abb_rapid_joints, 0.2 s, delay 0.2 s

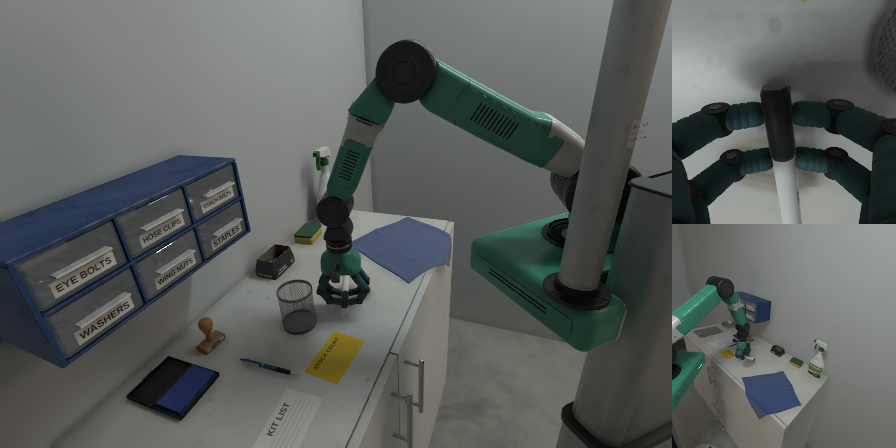R joints -58 51 105 -1 23 -5, 318 406 26, 0 0 -100, 45 89 0, 13, tips 18 -18 130, 18 11 129, -18 14 130, -18 -14 130. Torso joints 886. Camera -397 626 598, 86 -26 -44, -33 -94 -9
MoveAbsJ [-57.7,51.5,105.4,-0.5,23.0,-4.9], vmax, fine, tool0;
g_MoveTo 13.2;
Set_thumb [18.4,-17.8,129.8];
Set_index [18.4,11.4,129.5];
Set_middle [-18.4,13.5,130.0];
Set_ring [-18.4,-14.3,130.0];
Set_torso [886.2];

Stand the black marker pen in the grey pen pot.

MoveAbsJ [-58.1,40.5,104.8,-0.3,34.0,-4.2], vmax, fine, tool0;
g_MoveTo 0.0;
Set_thumb [18.4,-12.9,127.5];
Set_index [18.4,4.0,125.3];
Set_middle [-18.4,4.6,125.6];
Set_ring [-18.4,-5.2,125.6];
